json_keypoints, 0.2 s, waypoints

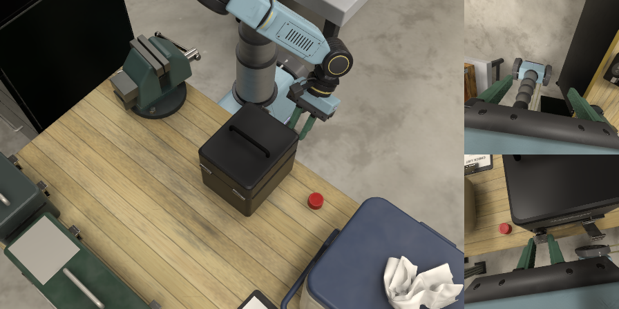R 454 -426 120, 0 -50 -86, -100 0 0, 24. L 350 -68 317, 0 0 -100, 0 -100 0, 110. Camera 740 -990 1123, -32 36 -88, 76 65 -1
{"right": {"points": [453.4, -365.7, 224.0, 475.7, -425.9, 120.3, 431.7, -425.9, 120.2]}, "left": {"points": [350.4, -67.6, 436.6, 350.4, -132.6, 316.6, 350.3, -2.6, 316.6]}}

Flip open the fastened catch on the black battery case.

{"right": {"points": [453.4, -346.6, 208.8, 474.2, -419.6, 113.7, 433.2, -419.6, 113.5]}, "left": {"points": [350.5, -67.7, 436.2, 350.5, -132.7, 316.2, 350.5, -2.7, 316.2]}}
